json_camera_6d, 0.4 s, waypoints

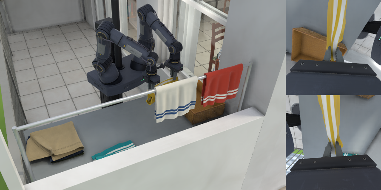R 52 -33 1854, 0 80 60, 67 45 -59, 13. L 203 -116 1960, 0 80 61, -67 -45 59, 14. Base. Camera 2143, 0 -80 -60
{"right": {"position": [0.052, -0.033, 1.854], "rotation": [0.745, -0.402, 0.533, 0.667, 0.451, -0.593], "gripper": 0.013}, "left": {"position": [0.203, -0.116, 1.960], "rotation": [-0.738, 0.409, -0.537, -0.675, -0.446, 0.588], "gripper": 0.014}, "base": [0.000, 0.000, 0.000]}

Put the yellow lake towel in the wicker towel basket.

{"right": {"position": [0.051, -0.032, 1.853], "rotation": [0.742, -0.401, 0.537, 0.670, 0.449, -0.591], "gripper": 0.007}, "left": {"position": [0.204, -0.116, 1.961], "rotation": [-0.734, 0.414, -0.537, -0.679, -0.444, 0.585], "gripper": 0.007}, "base": [0.013, 0.002, 0.238]}
